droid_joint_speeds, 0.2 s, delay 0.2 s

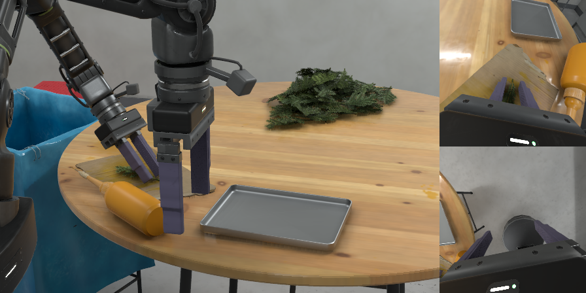R joints -48 32 -15 89 -9 72 38, 460 47 993, 0 0 -100, 0 -100 0, 110. L joints 112 30 24 97 33 53 -134, 195 626 771, 62 -17 -77, -27 -96 0, 33. Torso joints 506. Camera 719 -776 1402, -24 90 -36, 97 25 -2

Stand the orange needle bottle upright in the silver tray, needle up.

[0.00, 0.00, 0.00, 0.00, 0.00, 0.00, 0.00, 0.00, 0.01, -0.09, 0.01, 0.03, 0.01, 0.05, 0.03, 0.67, 0.001]
